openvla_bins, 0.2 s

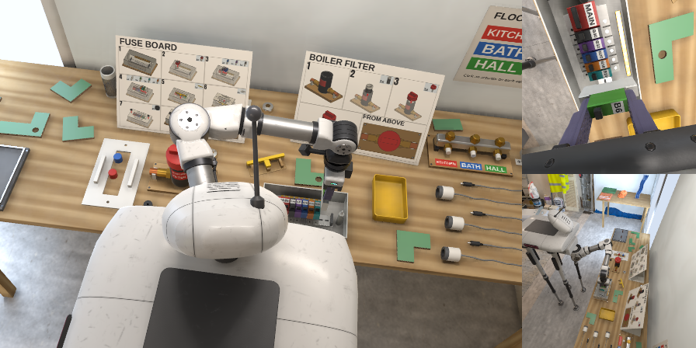R 183 37 1446, -6 55 83, 12 -82 55, 44. Base. Camera 2237, 5 -56 -83

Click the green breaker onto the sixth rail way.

131 142 135 128 128 128 79 128 128 128
